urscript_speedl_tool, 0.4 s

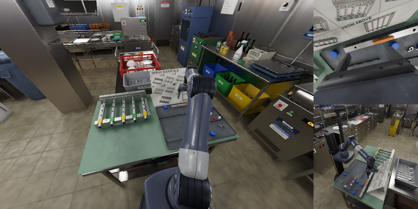R 230 550 671, -1 100 3, 98 1 20, 98. Base. Camera 656, 0 69 72, 100 0 0

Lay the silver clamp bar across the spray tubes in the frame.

speedl(in_tool([-0.008, 0.150, 0.023, 0.00, -0.07, -0.01]), a=5)
rq_move(28)
set_base([0.000, 0.000, 0.000])
